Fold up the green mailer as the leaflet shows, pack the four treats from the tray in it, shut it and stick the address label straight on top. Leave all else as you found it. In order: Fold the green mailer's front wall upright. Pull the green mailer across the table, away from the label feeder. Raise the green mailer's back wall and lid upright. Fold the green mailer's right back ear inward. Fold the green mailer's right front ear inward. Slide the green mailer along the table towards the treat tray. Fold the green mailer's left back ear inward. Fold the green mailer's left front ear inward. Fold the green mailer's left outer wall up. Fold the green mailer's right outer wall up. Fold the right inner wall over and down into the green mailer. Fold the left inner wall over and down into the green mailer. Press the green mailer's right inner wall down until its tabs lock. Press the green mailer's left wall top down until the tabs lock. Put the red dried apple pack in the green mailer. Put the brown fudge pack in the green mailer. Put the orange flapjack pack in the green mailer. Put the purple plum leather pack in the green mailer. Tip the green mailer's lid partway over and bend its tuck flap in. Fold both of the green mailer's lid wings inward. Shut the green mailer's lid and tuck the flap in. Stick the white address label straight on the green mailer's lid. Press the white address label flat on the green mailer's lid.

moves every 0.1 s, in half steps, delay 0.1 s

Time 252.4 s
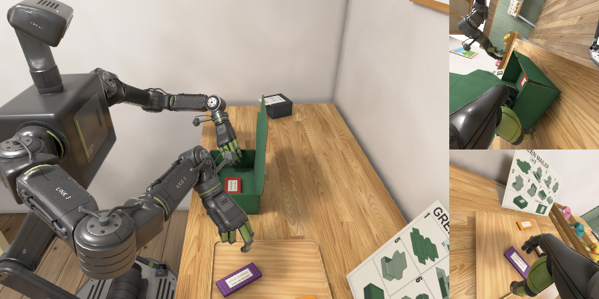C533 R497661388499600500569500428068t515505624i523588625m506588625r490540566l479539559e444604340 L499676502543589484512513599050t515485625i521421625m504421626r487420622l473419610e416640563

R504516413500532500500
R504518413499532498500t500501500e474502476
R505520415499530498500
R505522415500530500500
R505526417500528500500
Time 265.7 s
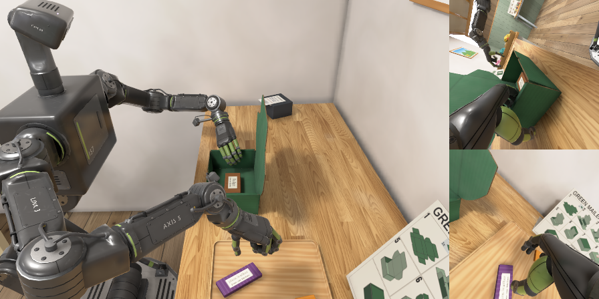C533 R510663380500600500599500510065t515507625i524587626m507587625r490540566l478539560e429602327 L499676502543589484512513599050t515485625i521421625m504421626r487420622l473419610e417641563

R550518428500496500500
R549520433500496500500
R551522437499496498500
R555526439499496498500
R559528444499496498500
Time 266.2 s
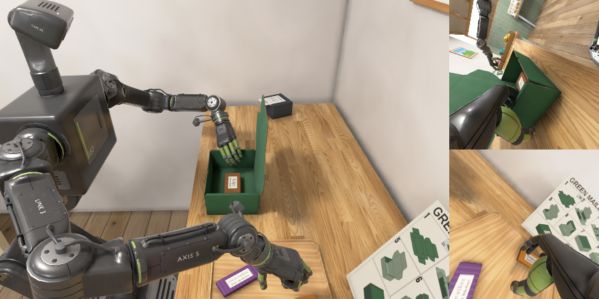C533 R525669362500600500599500514066t515506625i524587626m507587625r490540566l478539560e431605329 L499676502543589484512513599050t515485625i521421625m504421626r487420622l473419610e417641563

R564532448499496498500
R559528455
R545522467499498498500
R527512479
R509504492
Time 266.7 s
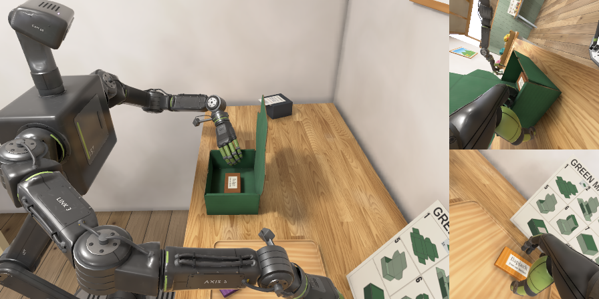C533 R539676350500600500599500517066t515506625i524587626m507587625r490540566l478539560e441612339 L499676502543589484512512599050t515485625i521421625m504421626r487420622l473419610e416641563

hold
hold
hold
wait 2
R499496503
R498496504
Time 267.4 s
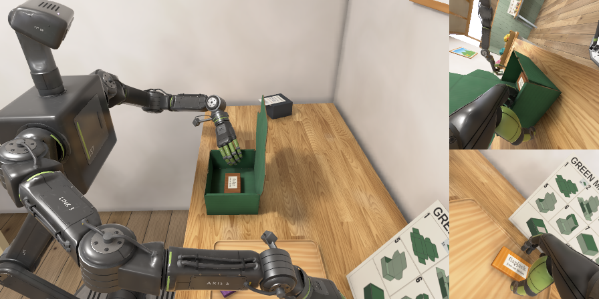C533 R540677349500600499599500517066t515506625i524587626m507587625r490540566l478539560e442612340 L499676502543589484512513599050t515485625i521421625m504421626r487420622l473419610e416641563

hold
hold
hold
R496502501e504496502
R493508500
R493512500
